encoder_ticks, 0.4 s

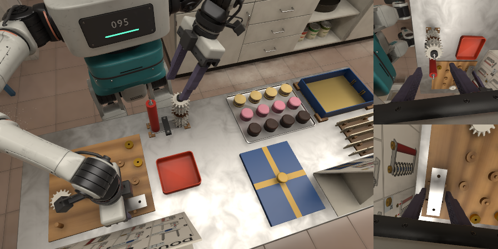R joints 100 25 -105 72 -78 83 -38, 560 -156 907, 0 0 -100, -99 12 0, 50. L joints -29 136 53 119 144 -60 148, 354 91 1088, 3 -42 -91, 100 8 0, 72. Torso joints 330. Base. Camera 741 -61 1573, -46 22 -86, 40 92 2
3184,2330,856,2866,1159,2991,1617,50,1717,3596,2647,3404,3681,1366,3729,72,330,0,0,2048

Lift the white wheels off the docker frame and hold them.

3206,2335,869,2872,1171,3014,1613,72,1705,3595,2628,3427,3659,1400,3732,72,330,0,0,2048
